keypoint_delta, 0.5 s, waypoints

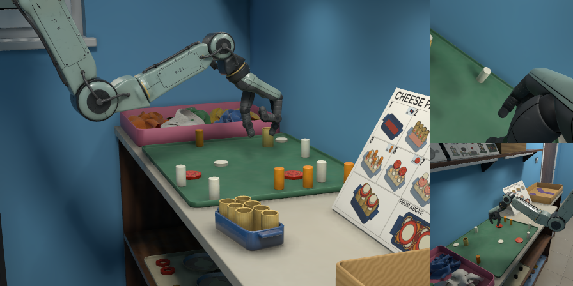R 118 391 1817, -1 100 0, 97 1 25, 22, tips 20 27 149, 20 85 150, 8 52 89, -13 48 79. Base. Camera 501, 0 23 97, 100 2 0

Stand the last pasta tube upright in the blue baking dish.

R525502698508500495493499508t500500500i500500500m500500500r500500500
